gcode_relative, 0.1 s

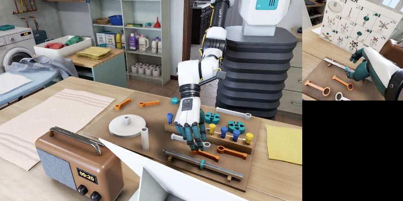R 679 -230 104, 13 34 -93, 97 -22 6, 37, tips 15 21 124, 24 73 126, 6 73 125, -10 40 66, -21 39 60. Base. Camera 1229 -232 553, -84 -23 -49, -24 97 -4

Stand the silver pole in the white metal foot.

G91 G1 X0.8 Y-5.4 Z-6.2 A0.6 B-0.2 C-0.3 S33.2
M100 (thumb) 0.0 1.8 0.0
